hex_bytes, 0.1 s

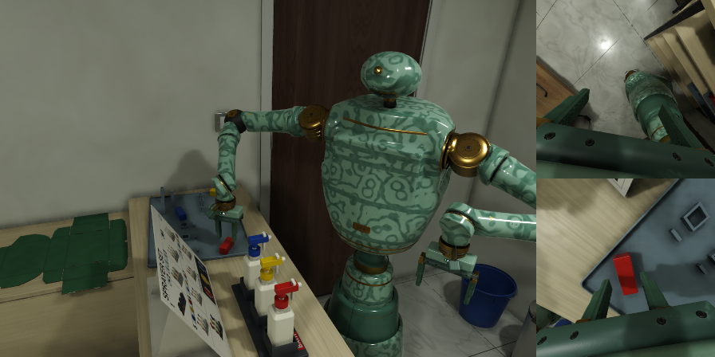R -134 785 1189, 0 100 0, -95 0 31, 46. L 468 703 827, 0 100 0, -82 0 58, 110. Base. Camera 1694, 1 42 91, 100 -1 0

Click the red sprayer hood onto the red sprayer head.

7FA8028278008007F1952800800800800800800000800800800
